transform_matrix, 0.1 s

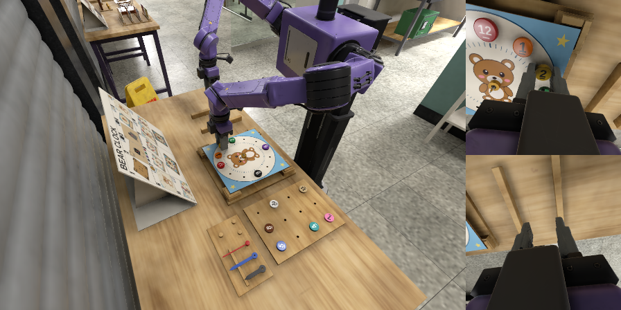R 459 -107 134, 0 0 -100, 17 -99 0, 40. L 487 138 56, 0 0 -100, 17 -98 0, 26. Base. Camera 636 738 646, -21 -65 -73, -95 32 -2
right matrix: 0.986 0.166 0.003 0.459 0.166 -0.986 0.001 -0.107 0.003 0.000 -1.000 0.134; gripper: 0.040
left matrix: 0.985 0.173 -0.001 0.487 0.173 -0.985 0.003 0.138 0.000 -0.003 -1.000 0.056; gripper: 0.026
base: 0.000 0.000 0.000

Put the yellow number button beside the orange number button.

right matrix: 0.986 0.166 0.003 0.459 0.166 -0.986 0.000 -0.107 0.003 0.000 -1.000 0.134
left matrix: 0.985 0.173 0.000 0.486 0.173 -0.985 0.002 0.137 0.000 -0.002 -1.000 0.047; gripper: 0.017
